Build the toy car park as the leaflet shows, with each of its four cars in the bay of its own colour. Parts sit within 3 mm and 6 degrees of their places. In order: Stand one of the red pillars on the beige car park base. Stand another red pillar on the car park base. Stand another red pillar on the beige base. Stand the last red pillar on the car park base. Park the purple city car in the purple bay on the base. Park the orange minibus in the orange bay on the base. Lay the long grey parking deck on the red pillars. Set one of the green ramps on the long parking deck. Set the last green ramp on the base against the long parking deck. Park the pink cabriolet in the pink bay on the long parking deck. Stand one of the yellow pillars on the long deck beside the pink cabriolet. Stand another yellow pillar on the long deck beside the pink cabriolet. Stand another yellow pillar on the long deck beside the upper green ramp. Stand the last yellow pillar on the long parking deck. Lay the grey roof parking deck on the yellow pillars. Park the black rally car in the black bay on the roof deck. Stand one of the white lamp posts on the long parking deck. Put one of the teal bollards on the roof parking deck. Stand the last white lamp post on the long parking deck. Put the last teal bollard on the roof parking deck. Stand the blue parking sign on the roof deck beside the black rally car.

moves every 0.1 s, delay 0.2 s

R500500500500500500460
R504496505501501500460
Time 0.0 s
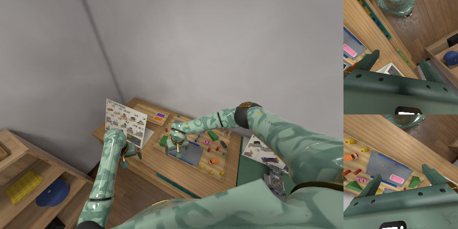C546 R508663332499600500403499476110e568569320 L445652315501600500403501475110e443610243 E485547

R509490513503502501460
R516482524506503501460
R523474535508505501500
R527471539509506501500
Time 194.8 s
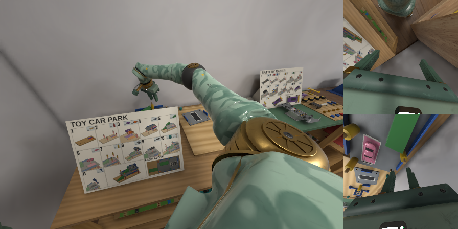C538 R475592414517594530415498552036e524533355 L421568247500600501441501419110e393512179 E446539

R565512501499506499500
R564511501499506500500
R564511501500506500500
R565512501500506499500
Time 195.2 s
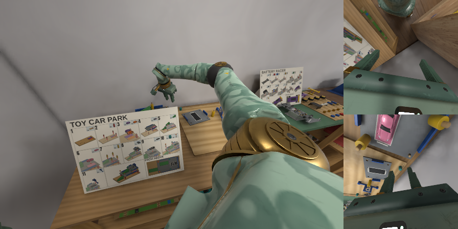C538 R502595414520594528420499559036e548534355 L421568247500600501441501419110e393512179 E446539

R564512501500506499500
R564511500499506500500
R564511500499506500500
R563511501500506500500
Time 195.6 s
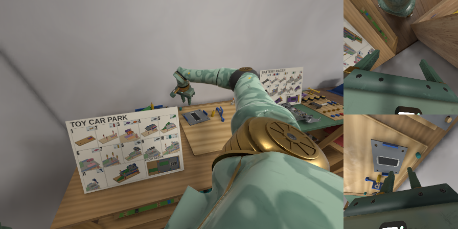C538 R529601415522594526425500566036e568537350 L421568247500600501441501419110e392512179 E446539

R562511501500506499500
R561510501500506499500
R555508501500505500500
R541506500500504500500e513506490 Le499500500
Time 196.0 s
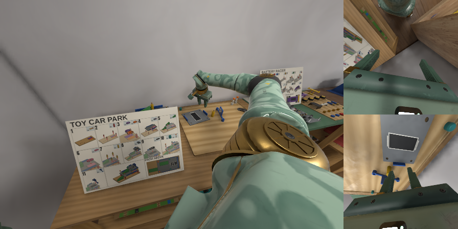C538 R560606415525594523432500574036e584540341 L421568247500600501441501419110e392512179 E446539

R526504500
R511502500501501500500
hold
R500499500
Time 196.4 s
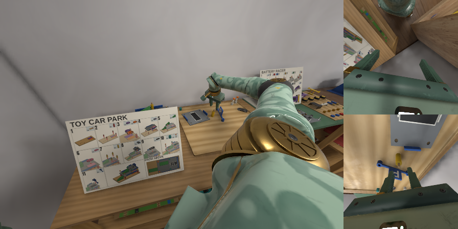C538 R575609416525594522436500576036e588542338 L421568247500600501441501419110e392512179 E446539

hold
R499502500
R499510500500501500500
R499518500501501501500
R500523499
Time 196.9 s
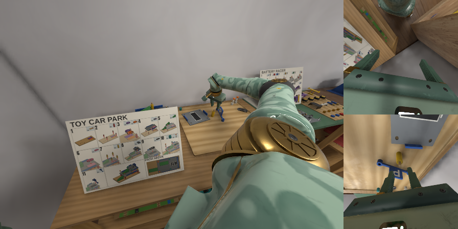C538 R576610416526594522436499577036e588542338 L421568247500600501441501419110e392512179 E446539

R501522499
R500517499
R499511499
R500507500
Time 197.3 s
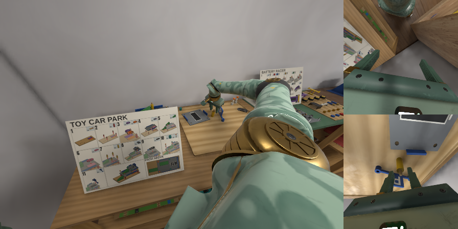C538 R576619416525594522437498578036e586542340 L421568247500600501441501419110e392512179 E446539

R501505500
R500503500
R500502499
R500500499
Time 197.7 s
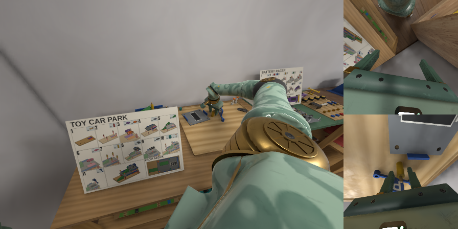C538 R576623416525594523437498578036e584542341 L421568247500600501441501419110e392512179 E446539

hold
hold
R500500500500500500464
hold
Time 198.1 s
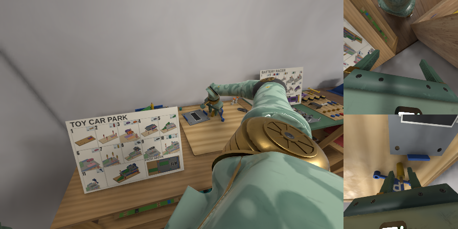C538 R576623416525594523437498578036e584542341 L421568247500600501441501419110e392512179 E446539

hold
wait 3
R499487500
R495473500
R479467501499498500500
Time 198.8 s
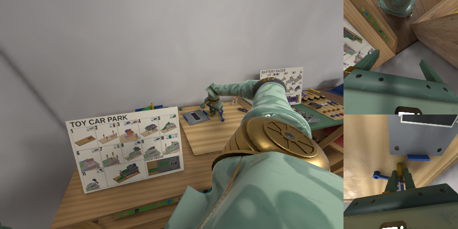C538 R576623416525594523437498578019e584542341 L421568247500600501441501419110e393512179 E446539

R460468502499496499500
R445476504499495498500
R438484504499495499500
R436488504499494500500
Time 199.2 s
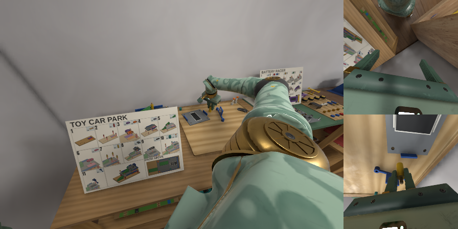C538 R567611416524594523434499575019e584541341 L421568247500600501441501419110e392512179 E446539

R436488504500494500500
R435488503500494500500
R435489503500494500500
R436489504501494500500e454492513
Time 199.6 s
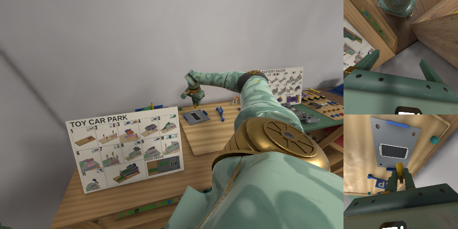C538 R539605418524594524428501570019e570538349 L421568247500600501441501419110e392512179 E446539

R437489504501494501500
R438489504500494501500
R442493503500494500500
R458502502501495500500
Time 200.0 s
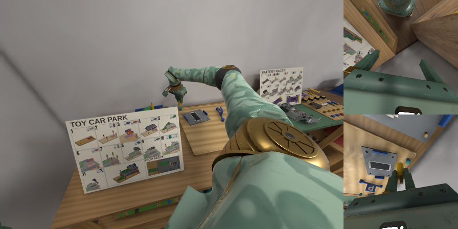C538 R511600420522594526422500563019e550536355 L421568247500600501441501419110e393512179 E446539

R476510500
R491508500
hold
hold
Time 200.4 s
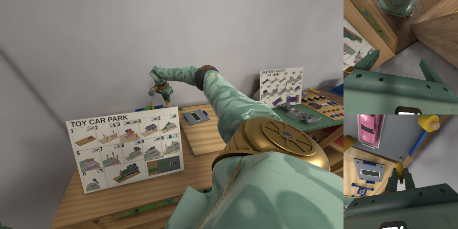C538 R493600421520594527419500558019e533537356 L421568247500600501441501419110e393512179 E446539

hold
R501500500
R500503500501500501500
R500505500
R500505499501500501500
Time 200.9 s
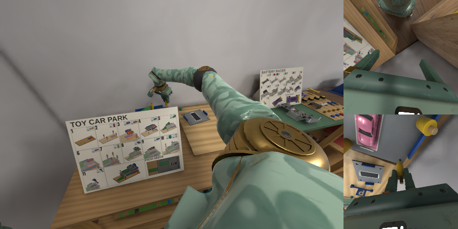C538 R492601421520594528419500558019e533537356 L421568247500600501441501419110e393512179 E446539

R500504499
R501503500
R501502500
R500502500
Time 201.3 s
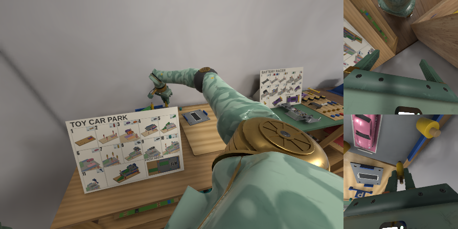C538 R492604421518594529419498558019e534538356 L421568247500600501441501419110e393512179 E446539

R500502499
R500504499
R500505500
R500503500
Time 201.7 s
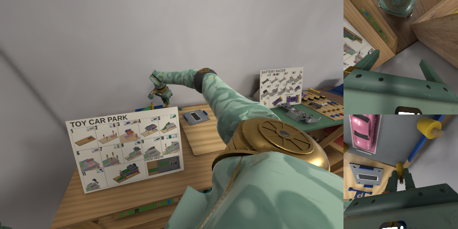C538 R492605421518594529419498558019e533539356 L421568247500600501441501419110e393512179 E446539

hold
hold
R501499500500500500510
hold
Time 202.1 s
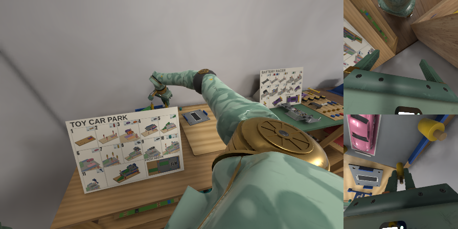C538 R492606421518594529419498558019e533540356 L421568247500600501441501419110e393512179 E446539

hold
hold
R500498499
R500488499
R501475499500501500500
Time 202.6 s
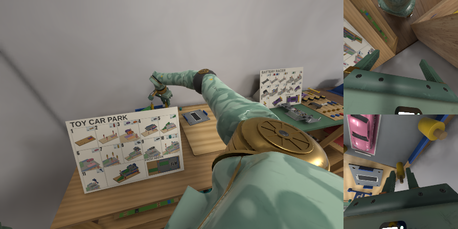C538 R492606421518594529419498558029e533540356 L421568247500600501441501419110e393512179 E446539

R507468497499507501500
R513468495498515502490
R517477493497526502500
R518488492496534503500
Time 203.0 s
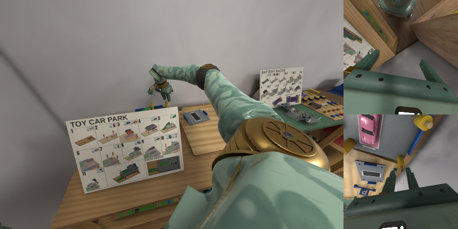C538 R494596420519594527423498564029e535535356 L421568247500600501441501419110e393512179 E446539

R515495492496532503500
R512498493497524502500
R507499496499513501500
hold
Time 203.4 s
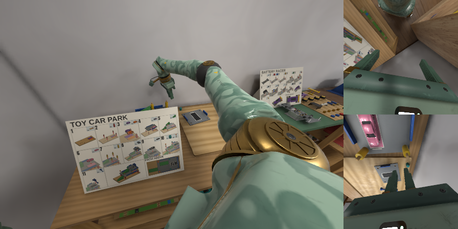C538 R500591417524596512458499591019e535533356 L421568247500600501441501419110e393512179 E446539

hold
hold
B499499501
B496496503
B491492505
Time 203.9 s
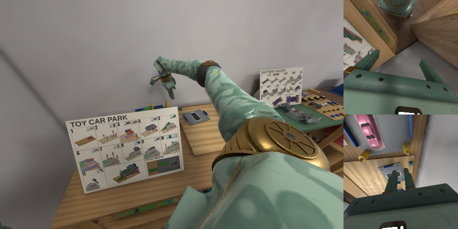C538 R501591416524597509464500593019e535533356 L421568247500600501441501419110e393512179 E446539

B486487507
B482483510
B478479512
B474475514
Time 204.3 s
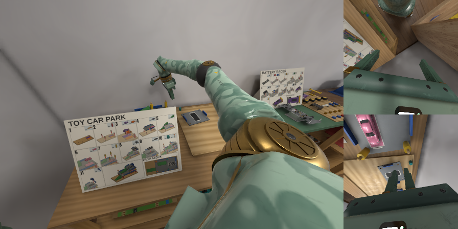C538 R501591416524597509464500593019e535533356 L421568247500600501441501419110e393512179 E446539

B471472516
B468469517
B465467518
B464465519
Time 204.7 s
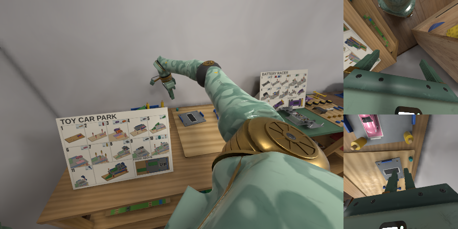C538 R501591416524597509464500593019e537533356 L421568247500600501441501419110e395512179 E446539

B464464520
B463465520
B464466519
B465466519
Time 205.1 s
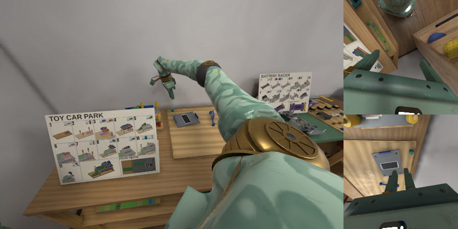C538 R501591416524597510464500593019e535533356 L421568247500600501441501419110e392512179 E446539

B467468518
B470471516
B473474514
B476477513
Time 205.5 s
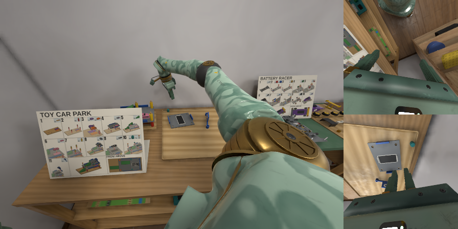C538 R501591416524597509464500593019e535533356 L421568247500600501441501419110e392512179 E446539

B480481511
B484485508
B489490506
B494495503
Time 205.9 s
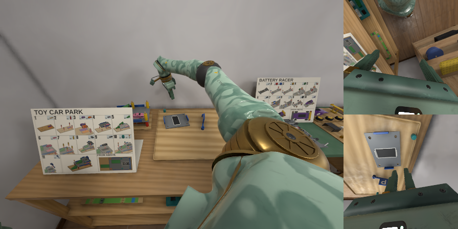C538 R501591416524597509464500593019e534533356 L421568247500600501441501419110e392512179 E446539

hold
hold
hold
hold
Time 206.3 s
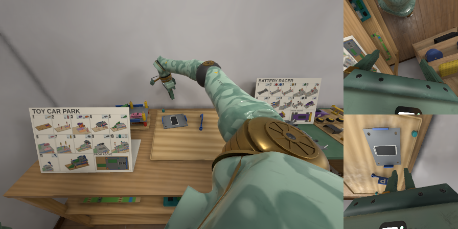C538 R501591416524597509464500593019e535533356 L421568247500600501441501419110e392512179 E446539

R504503497500509501500
R508506494500520503500
R512509491500529505500
R514511490500535505500
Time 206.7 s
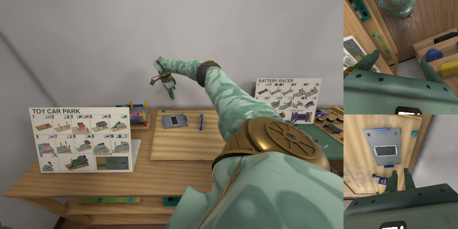C538 R502592416524597508469500595019e535533356 L421568247500600501441501419110e393512179 E446539

R516513490501538505500
R517514489502539506500
R519514490502539506500
R521514491503538505500
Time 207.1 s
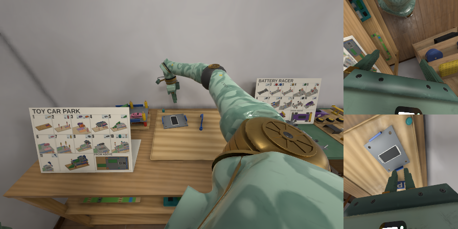C538 R507597412518598498518499598019e541536356 L421568247500600501441501419110e393512179 E446539

R521514492504538505500
R521513493505539504500
R520512494505539504500
R518511494505537503500
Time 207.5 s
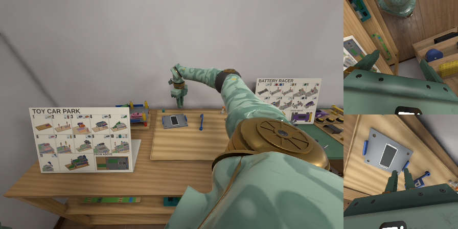C538 R516603408507600494570499572019e556540354 L421568247500600501441501419110e393512179 E446539

R515508495504530502500
R510506497503521502500
R506503498502511501500
hold
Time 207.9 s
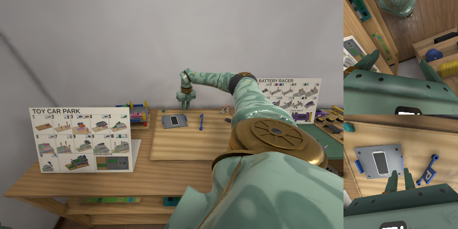C538 R523608406501600499596499526019e567541350 L421568247500600501441501419110e392512179 E446539

hold
R500500500
R500501500
R500510500500501501500
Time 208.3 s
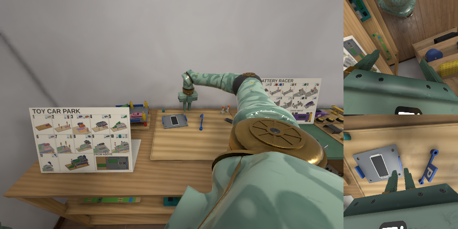C538 R525609406500600500599500517019e570541349 L421568247500600501441501419110e393512179 E446539

R500520500499502501500
R500528500
R500531500
R500525499
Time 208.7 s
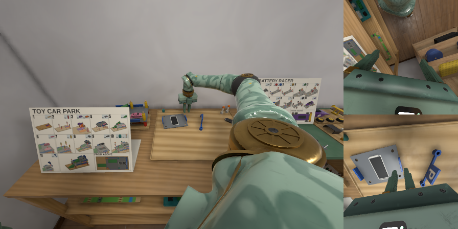C538 R525613406499600500599501515019e568542350 L421568247500600501441501419110e392512179 E446539

R501517499
R501511499
R500508500
R500505500
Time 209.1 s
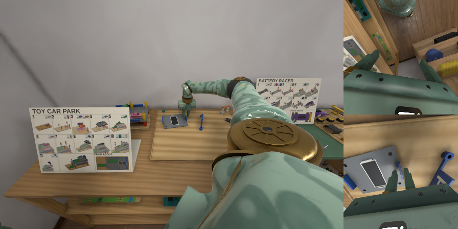C538 R525625406499600499599501515019e565546351 L421568247500600501441501419110e392512179 E446539

R500502500
hold
R500500499
R500500499500500500482
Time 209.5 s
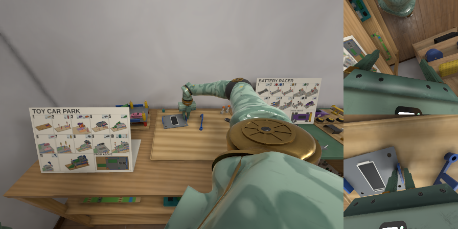C538 R525627406499600499599501515019e565546351 L421568247500600501441501419110e392512179 E446539

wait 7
R501499500
hold
R501499500
hold
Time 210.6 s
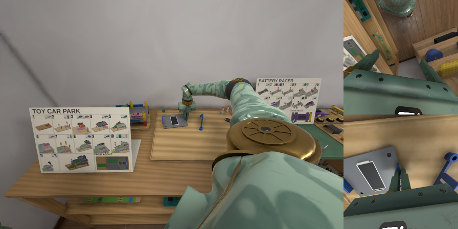C538 R525627406499600499599501515005e565546351 L421568247500600501441501419110e393512179 E446539

hold
R500491499
R498481499
R494471497501503501500
R489466494500507500500
R484463491500511500500
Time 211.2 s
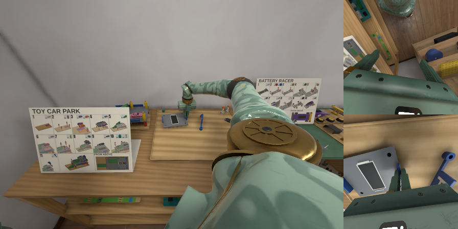C538 R525624406499600500599501515005e566545350 L421568247500600501441501419110e393512179 E446539

R479463489500514500500
R476463487500515500500
R475464487500515500500
R473467487499516500500
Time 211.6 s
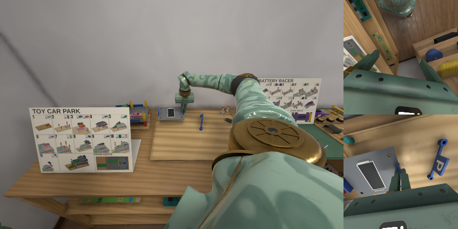C538 R518608402499600501600501500005e568541350 L421568247500600501441501419110e393512179 E446539

R471471487499518500500e486492505
R470478488500518500500
R469484489500518500500
R469492489500518500500
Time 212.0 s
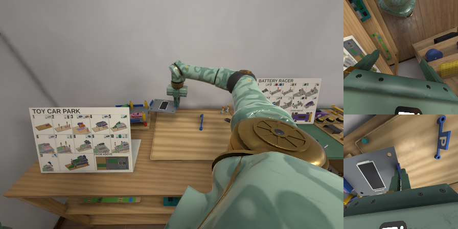C538 R507594397500600500597500475005e564539352 L421568247500600501441501419110e392512179 E446539

R469497490501518501500
R469499491500518501500
R469499492500518501500
R469500493501518501500
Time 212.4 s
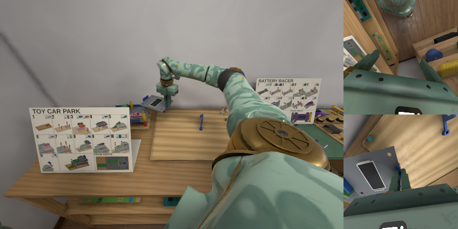C538 R493590392500600500586500449005e555538354 L421569247500600501441501419110e393512179 E446539

R469499495501518501500
R469499495500518501500
R468499496500518500500
R468499497501519500500
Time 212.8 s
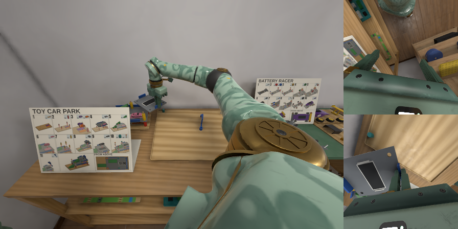C538 R479590389500600500569500427005e544539356 L421568247500600501441501419110e392512179 E446539

R468499498501519501500
R468500499501518501500
R468499500501518500500
R469499501501518500500
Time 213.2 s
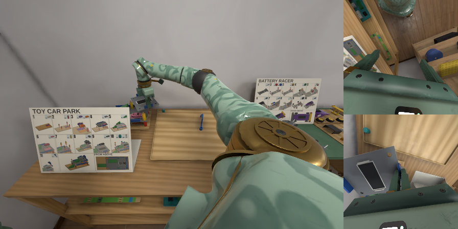C538 R465590388500600500545500411005e531540356 L421568247500600501441501419110e393512179 E446539

R471500501501517501500
R477500501501515501500
R484501501501512501500
R488504501501507501500
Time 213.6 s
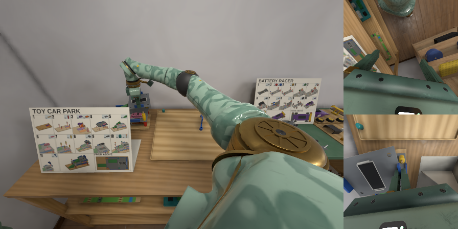C538 R452590388500600500520500402005e515540352 L421568247500600501441501419110e393512179 E446539

R490507501
R494505501
R497501500
hold
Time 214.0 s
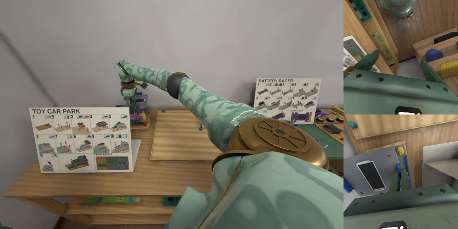C538 R446592389500600500508500400005e507541349 L421568247500600501441501419110e393512179 E446539

hold
hold
R501499497
R501499495
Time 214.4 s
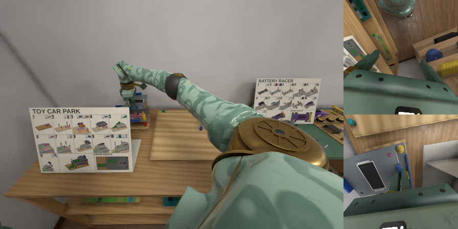C538 R445593389499600500508500400005e506541349 L421568247500600501441501419110e393512179 E446539

R501500494500501500500
R501500494
R501500494
R501500494
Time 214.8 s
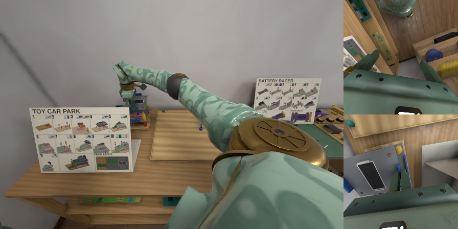C538 R445593387499600500507500400005e508541350 L421568247500600501441501419110e392513179 E446539

R501500494
R501500494
R501500494
R501501495500501501500
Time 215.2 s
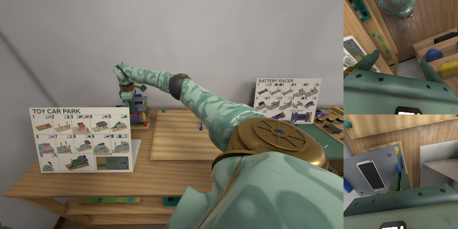C538 R445593384499600500507500400005e510542351 L421568247500600501441501419110e393512179 E446539

R501502496
R501502497
R500503498
R500503499
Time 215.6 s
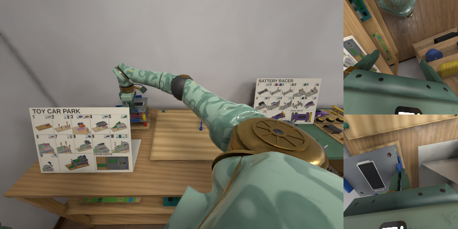C538 R446594383499600500506500400005e512543351 L421568247500600501441501419110e392512179 E446539

R500502500
R501501500
R501501499
R500502500
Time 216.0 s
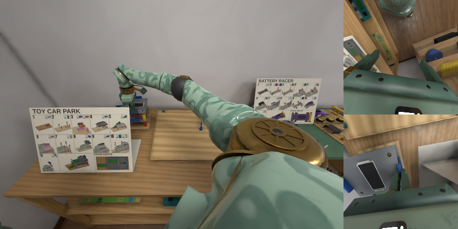C538 R445596382499600500506500400005e512544351 L421568247500600501441501419110e393512179 E446539

R500502500
R500503499
R501504500
R501505500
